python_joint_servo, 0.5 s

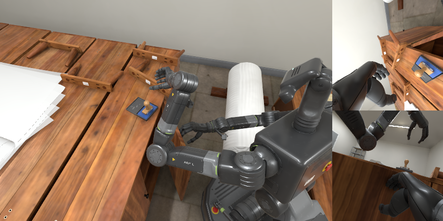R joints 49 12 -71 96 -145 8 -162, 428 222 271, 6 79 -60, 47 51 72, 53, tips 15 13 124, 21 80 125, 4 81 125, -12 81 122, -27 83 109. L joints 82 38 -21 117 39 -106 -49, 595 304 590, 62 61 -50, -57 78 24, 56, tips 15 -11 124, 21 -82 126, 4 -82 125, -13 -83 121, -27 -85 109. Torso joints 105. Camera 41 576 1182, 53 -31 -79, -51 -86 0
right.servo_j([0.849, 0.212, -1.236, 1.673, -2.523, 0.136, -2.823])
right.gripper.move(0.053)
right.move_thumb(0.015, 0.013, 0.124)
right.move_index(0.021, 0.080, 0.125)
right.move_middle(0.004, 0.081, 0.125)
right.move_ring(-0.012, 0.081, 0.122)
right.move_little(-0.027, 0.083, 0.109)
left.servo_j([1.427, 0.665, -0.361, 2.041, 0.688, -1.851, -0.860])
left.gripper.move(0.056)
left.move_thumb(0.015, -0.011, 0.124)
left.move_index(0.021, -0.082, 0.126)
left.move_middle(0.004, -0.082, 0.125)
left.move_ring(-0.013, -0.083, 0.121)
left.move_little(-0.027, -0.085, 0.109)
torso.move(0.105)

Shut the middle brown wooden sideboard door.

right.servo_j([0.863, -0.068, -1.203, 1.383, -2.589, 0.131, -2.848])
right.gripper.move(0.054)
right.move_thumb(0.015, 0.012, 0.124)
right.move_index(0.022, 0.082, 0.125)
right.move_little(-0.028, 0.084, 0.109)
left.servo_j([1.426, 0.664, -0.363, 2.041, 0.687, -1.850, -0.859])
left.move_little(-0.028, -0.085, 0.109)
